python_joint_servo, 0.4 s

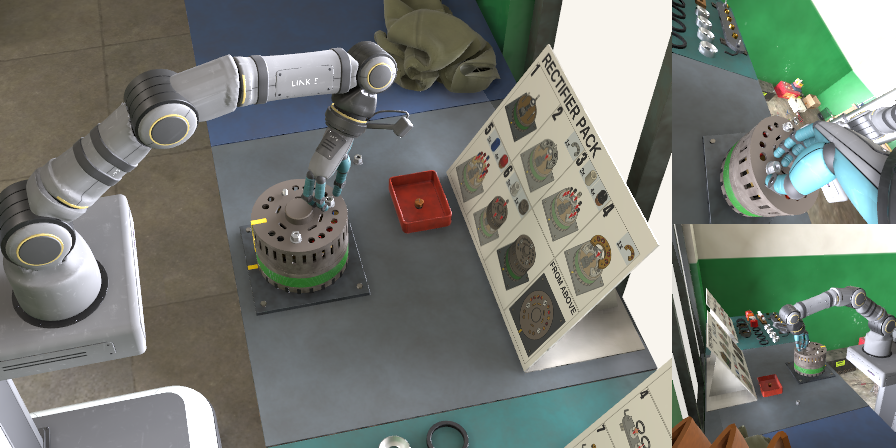R joints -7 46 3 55 -18 112 154, 496 9 135, 0 0 -100, -83 -56 0, 21, tips 12 22 104, 20 57 105, 5 55 104. Torso joints 495. Base. Camera 315 -1001 1279, 12 64 -76, 98 -21 -2
arm.servo_j([-0.127, 0.810, 0.045, 0.963, -0.307, 1.960, 2.690])
arm.gripper.move(0.021)
arm.move_thumb(0.012, 0.022, 0.104)
arm.move_index(0.020, 0.057, 0.105)
arm.move_middle(0.005, 0.055, 0.104)
torso.move(0.495)
base.move(0.000, 0.000, 0.000)

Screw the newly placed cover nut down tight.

arm.servo_j([-0.129, 0.796, 0.049, 0.973, -0.320, 1.953, 2.659])
arm.move_index(0.020, 0.056, 0.105)
arm.move_middle(0.006, 0.056, 0.105)
